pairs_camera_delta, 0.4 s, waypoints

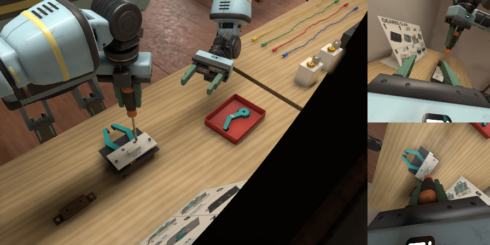R -126 -50 664, -2 68 73, 100 1 2, 29. L 36 -101 757, -48 64 -60, -88 -36 31, 66. Base. Camera 688, 2 -68 -74

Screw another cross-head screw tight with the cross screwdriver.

R: position x=+19 y=-13 z=+12 rotation rx=+0.8 ry=-26.9 rz=-29.1 grip=-29 | L: position x=+0 y=+0 z=+0 | base forward=-1 left=+0 turn_left=+0.0
